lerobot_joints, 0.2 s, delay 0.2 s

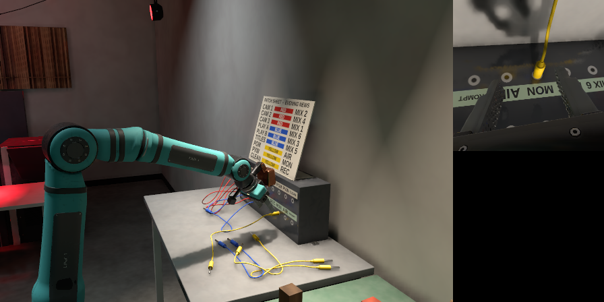R joints -26 3 107 1 32 -3, 733 327 116, 56 28 -78, -46 89 0, 60. Camera 390 -941 604, 15 97 -20, 99 -15 -1
{"j1.pos": -25.7, "j2.pos": 2.6, "j3.pos": 106.7, "j4.pos": 1.5, "j5.pos": 31.7, "j6.pos": -2.5, "grip.pos": 55}

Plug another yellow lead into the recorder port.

{"j1.pos": -17.5, "j2.pos": 2.8, "j3.pos": 107.9, "j4.pos": 35.0, "j5.pos": 41.4, "j6.pos": -57.5, "grip.pos": 55}
